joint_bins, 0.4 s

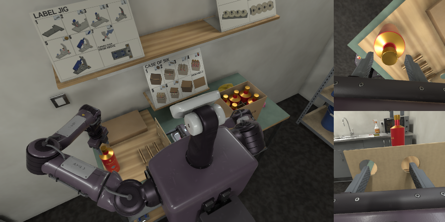R joints 44 40 -96 57 15 72 -126, 473 -103 136, -1 100 0, 100 1 0, 76. L joints 112 44 -128 93 -67 14 2, 520 273 260, 0 0 -100, 71 -70 0, 61. Torso joints 923. Base. Camera -187 204 1214, 61 -27 -75, -45 -89 -4

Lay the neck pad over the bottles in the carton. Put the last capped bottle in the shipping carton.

128 124 127 128 128 124 127 177 111 130 137 123 129 118 125 141 130 128 128 128
